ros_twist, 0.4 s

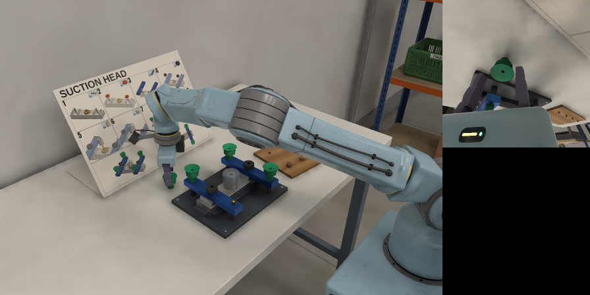R 674 199 908, 0 0 -100, 70 -72 0, 54. Base. Camera -38 772 1535, 57 -63 -53, -74 -67 0

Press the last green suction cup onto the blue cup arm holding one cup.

twist: {linear: {x: -0.003, y: 0.004, z: -0.030}, angular: {x: 0.00, y: 0.00, z: 0.00}}
gripper: {position: 0.054}
cmd_vel: {linear: {x: 0.000, y: 0.000}, angular: {z: 0.000}}
